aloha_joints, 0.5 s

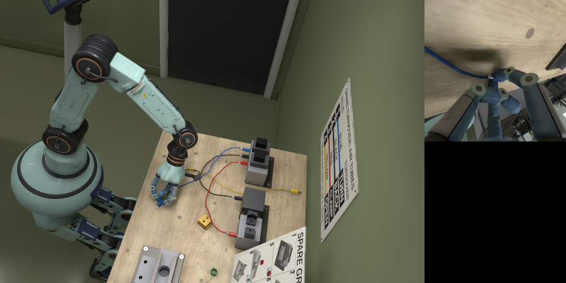R joints 4 7 121 -33 57 132, 320 -144 13, -20 -46 -87, -35 -79 50, 17, tips 0 28 102, 11 2 144, -11 2 144. Torso joints 177. Camera 453 -812 1137, 1 65 -76, 99 10 10
[0.076, 0.129, 2.106, -0.582, 0.987, 2.299, 0.12, 0.000, 0.028, 0.102, 0.011, 0.002, 0.144, -0.011, 0.002, 0.144, 0.177]

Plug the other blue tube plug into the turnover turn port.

[0.061, 0.032, 2.097, -0.582, 1.024, 2.150, 0.10, 0.000, 0.028, 0.100, -0.008, -0.001, 0.133, 0.009, 0.000, 0.133, 0.177]
